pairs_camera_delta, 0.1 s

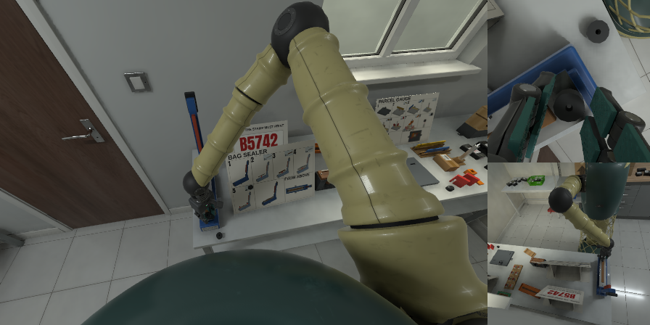R -155 217 796, 0 66 75, -61 60 -52, 36. Base. Head -8 49. Camera 849, 0 -66 -76

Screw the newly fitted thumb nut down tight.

position x=+0 y=+0 z=-1 rotation rx=+0.0 ry=+0.0 rz=+0.1 grip=-16 | base forward=+0 left=+0 turn_left=+0.0 | head pan=-0.1 tilt=-0.1
